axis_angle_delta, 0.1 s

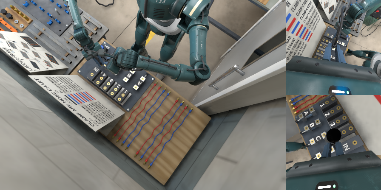R 482 -90 139, 17 57 -81, 96 -28 0, 14. L 487 32 380, 13 -60 -79, -98 -21 0, 14. Base. Camera 640 366 1208, -15 -12 -98, -62 79 0

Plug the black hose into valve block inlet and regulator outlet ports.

right position: -0.8 -1.6 0.3; rotation: -0.12 0.15 -0.98 2.5; gripper: 0.0
left position: 1.3 -2.1 -3.0; rotation: 0.00 0.00 -1.00 1.0; gripper: 0.0
base: 0.0 0.0 0.0
